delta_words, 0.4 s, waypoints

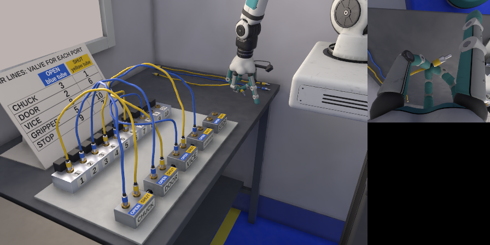R 221 508 1211, -2 99 13, -98 0 -19, 3, tips 0 -8 133, 100 -32 140, 6 7 134, -6 8 134, -93 -30 144. Base. Camera 1442, 0 47 88, 100 1 0

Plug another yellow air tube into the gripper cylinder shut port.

R left 20 near 39 tipaway 2 cw 15 close 3t500511491i500500500m493491492r507491492l504501502 B500500500
